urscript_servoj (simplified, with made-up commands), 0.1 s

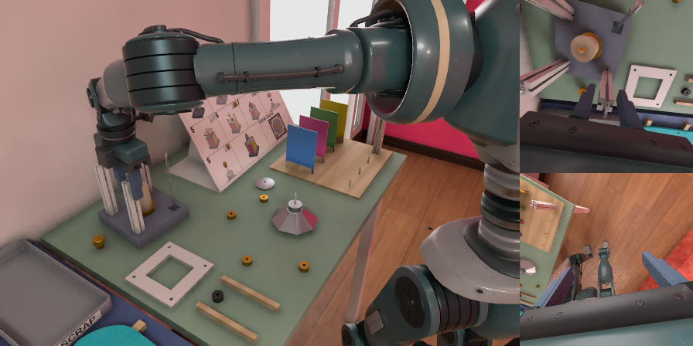R joints 92 52 -62 119 -73 115 -109, 357 -215 383, 0 0 -100, 0 -100 0, 110. L joints 73 105 -98 84 -83 66 -70, 239 659 131, 0 1 -100, -73 -68 0, 36. Torso joints 454. Base. Camera -458 493 614, 82 -12 -55, -15 -99 0
right: servoj([1.6130, 0.9140, -1.0810, 2.0855, -1.2705, 2.0065, -1.8969])
right: rq_move(0)
left: servoj([1.2774, 1.8308, -1.7087, 1.4702, -1.4501, 1.1583, -1.2146])
left: rq_move(173)
set_torso([0.454])
set_base([0.000, 0.000, 0.0000])

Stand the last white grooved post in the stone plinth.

left: servoj([1.2794, 1.8446, -1.6763, 1.4818, -1.4563, 1.1925, -1.2124])
set_base([0.000, 0.000, -0.0002])
